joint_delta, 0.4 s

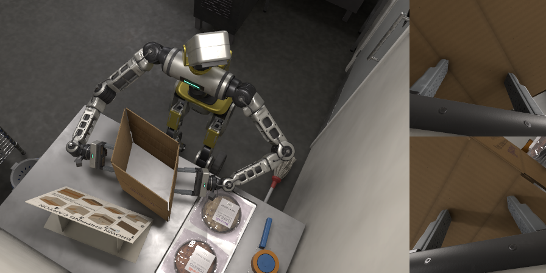R joints 55 32 -49 52 -26 90 -48, 523 -129 146, -16 97 17, 67 23 -70, 88. L joints 34 61 -49 105 -1 30 -68, 483 140 154, 45 -88 14, -67 -23 71, 88. Torso joints 408. Base. Camera 904 363 1562, -42 -14 -90, -45 89 7

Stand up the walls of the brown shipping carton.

R502500497511492493506499 L497489503501501493495499 B500500500
